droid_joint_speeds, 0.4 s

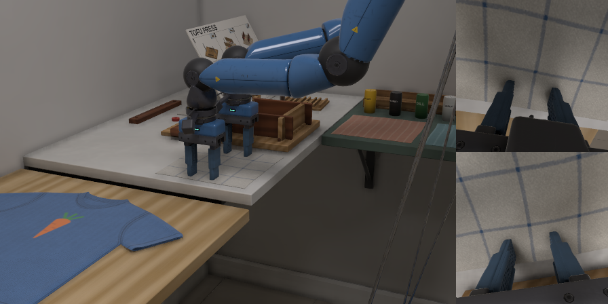R joints -29 32 47 0 -79 120, 539 42 14, 0 0 -100, 100 -1 0, 46. L joints 1 17 70 0 -87 -91, 541 221 13, 0 0 -100, -100 1 0, 47. Torso joints 789. Base. Camera -119 1388 506, 43 -85 -32, -89 -45 -1

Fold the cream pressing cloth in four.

[0.00, 0.00, -0.01, 0.00, 0.01, -0.03, 0.54, 0.00, 0.01, -0.02, 0.00, 0.00, 0.00, 0.53, 0.000, 0.000, 0.000, 0.000]
